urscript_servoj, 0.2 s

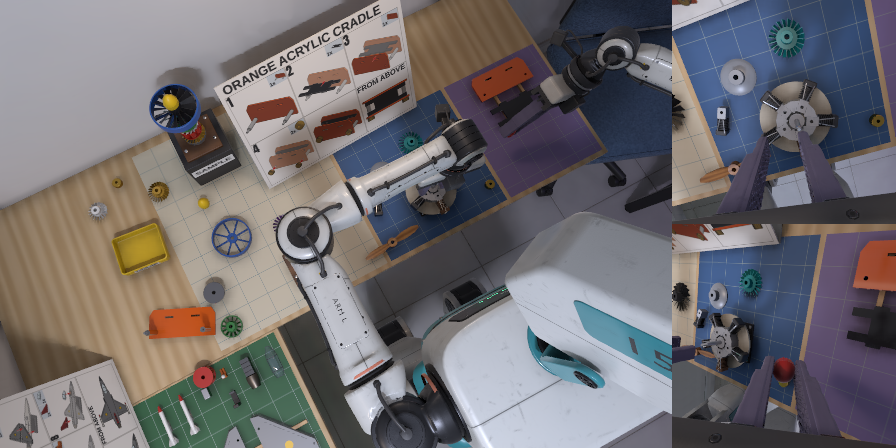R joints 89 74 -97 104 -65 69 -158, 419 -273 126, -1 50 -87, 1 -87 -50, 25. L joints 87 4 -89 93 87 -91 82, 385 -57 121, 0 0 -100, -13 -99 0, 36. Torso joints 371. Base. Camera 228 259 1124, 17 -9 -98, -45 -89 0
servoj([1.5485, 1.2946, -1.6863, 1.8201, -1.1306, 1.2073, -2.7499]) # right
rq_move(206) # right
servoj([1.5126, 0.0682, -1.5596, 1.6227, 1.5131, -1.5817, 1.4242]) # left
rq_move(184) # left
set_torso([0.371])
set_base([0.000, 0.000, 0.0000])

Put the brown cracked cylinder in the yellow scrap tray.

rq_move(255) # right
servoj([1.5048, 0.0349, -1.5598, 1.6610, 1.5050, -1.5862, 1.5660]) # left
set_base([0.000, 0.000, 0.0001])
